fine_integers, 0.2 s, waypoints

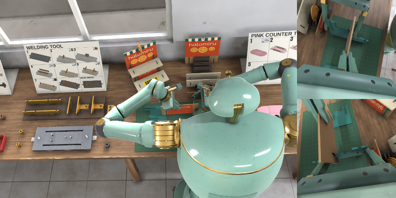R 375 99 79, 0 64 -77, 100 0 0, 93. L 341 187 127, 1 -48 -87, -100 -2 0, 3. Base. Camera -429 197 1507, 51 9 -86, 1 -100 -10
37506,9915,7878,-18220,-18241,-6564,9311,34075,18724,12708,19608,-19169,5050,326,0,0,0

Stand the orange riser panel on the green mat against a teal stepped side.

37537,9941,7900,-18241,-18128,-6579,8509,34077,18524,12108,19635,-19161,5060,0,7,-44,-1
